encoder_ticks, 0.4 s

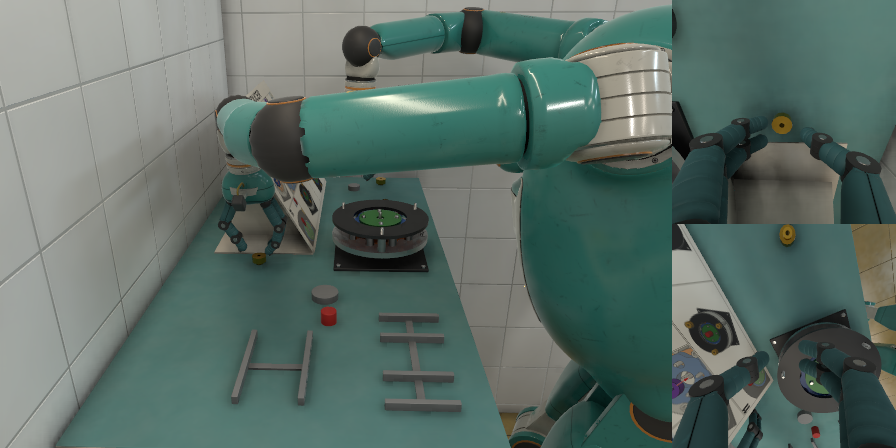R joints 99 51 -76 99 95 -85 -116, 475 -95 133, 1 3 -100, -100 -9 -1, 32, tips 0 -25 145, 12 24 147, -12 24 146. L joints 87 42 -71 70 -92 80 67, 574 124 40, 0 -10 -100, 93 36 -4, 35, tips 0 27 145, 12 -25 147, -12 -26 146. Torso joints 462. Base. Camera 41 829 452, 43 -81 -39, -89 -46 0
3177,2628,1180,3179,3128,1084,732,32,0,-25,145,12,24,147,-12,24,146,3042,2522,1238,2849,1002,2961,2816,35,0,27,145,12,-25,147,-12,-26,146,462,0,0,2048

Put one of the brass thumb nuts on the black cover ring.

3142,2752,1191,3244,3135,1134,1161,32,0,-25,145,12,24,147,-12,24,146,3042,2521,1238,2848,1002,2961,2816,36,0,27,146,12,-26,146,-12,-26,147,462,0,0,2048
